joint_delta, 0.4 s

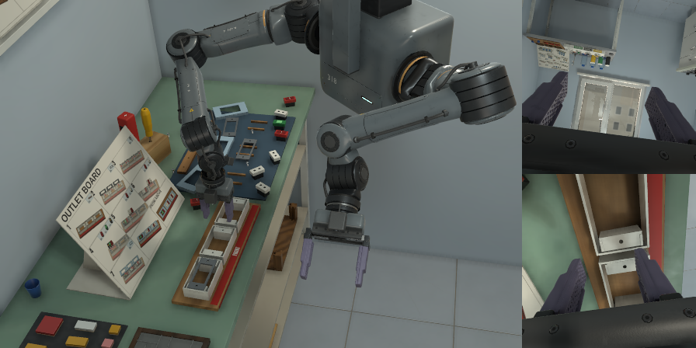R joints 76 40 -105 105 -70 -17 114, 408 -198 83, 0 -1 -100, -63 77 -1, 60. L joints 143 47 -147 129 -81 -39 -156, 512 431 420, 67 55 -50, -64 77 0, 94. Torso joints 604. Base. Camera 1098 1145 1403, -42 -66 -62, -81 58 -7

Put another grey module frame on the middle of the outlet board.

R486662469639530451456500 L498498499500499499503500 T501 B500500500
